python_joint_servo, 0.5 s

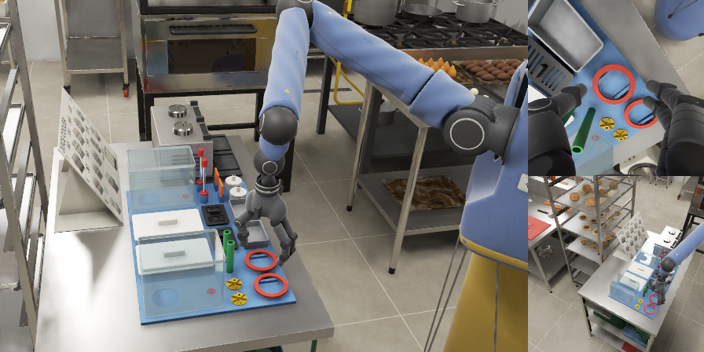R joints 1 113 -15 125 -66 11 34, 477 -615 64, 0 1 -100, -1 100 1, 98, tips 0 -61 177, 15 59 178, -15 59 178. Torso joints 655. Base. Camera 1535 -42 1000, -75 -42 -51, -51 86 6
arm.servo_j([0.013, 1.964, -0.256, 2.178, -1.145, 0.192, 0.586])
arm.gripper.move(0.098)
arm.move_thumb(0.000, -0.061, 0.177)
arm.move_index(0.015, 0.059, 0.178)
arm.move_middle(-0.015, 0.059, 0.178)
torso.move(0.655)
base.move(0.000, 0.000, 0.000)

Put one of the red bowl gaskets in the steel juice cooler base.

arm.servo_j([-0.029, 1.941, -0.260, 2.169, -1.123, 0.141, 0.571])
arm.move_index(0.015, 0.060, 0.178)
arm.move_middle(-0.015, 0.060, 0.178)
torso.move(0.654)
